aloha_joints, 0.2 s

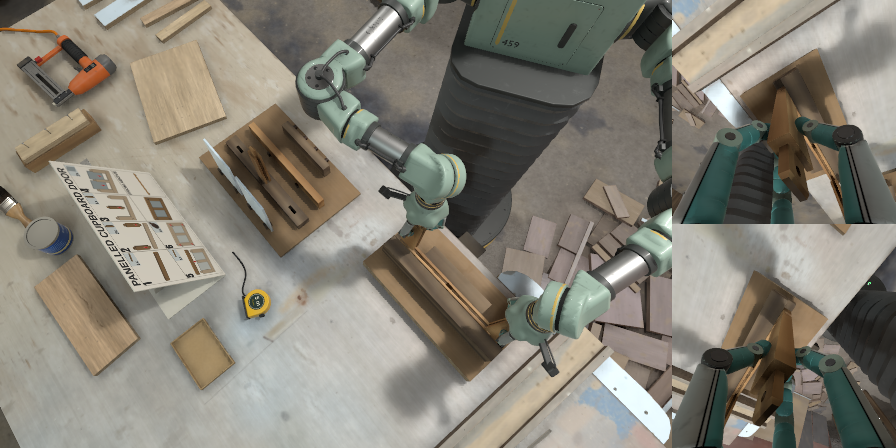R joints 84 29 -90 104 -131 107 70, 488 -105 229, 3 0 -100, -88 48 -3, 12, tips 0 -25 147, 6 5 144, -8 5 144. L joints 87 17 -95 55 -120 100 -23, 640 148 220, 0 0 -100, 87 -50 0, 14, tips 0 22 147, 9 -8 143, -7 -8 143. Torso joints 487. Base. Camera 850 -135 1157, -30 -15 -94, -34 94 -4
[1.517, 0.298, -1.656, 0.965, -2.100, 1.748, -0.394, 0.10, 0.000, 0.022, 0.147, 0.009, -0.008, 0.143, -0.007, -0.008, 0.143, 1.470, 0.501, -1.571, 1.808, -2.295, 1.861, 1.219, 0.08, 0.000, -0.025, 0.147, 0.006, 0.005, 0.144, -0.008, 0.005, 0.144, 0.487, 0.000, 0.000, 0.000]

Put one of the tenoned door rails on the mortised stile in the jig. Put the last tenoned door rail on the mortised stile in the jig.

[1.507, 0.299, -1.655, 0.964, -2.103, 1.736, -0.389, 0.00, 0.000, 0.000, 0.136, 0.009, 0.005, 0.139, -0.008, 0.007, 0.139, 1.460, 0.503, -1.575, 1.809, -2.302, 1.852, 1.223, 0.00, 0.000, -0.002, 0.136, 0.003, -0.010, 0.138, -0.007, -0.008, 0.140, 0.487, 0.000, 0.000, 0.000]
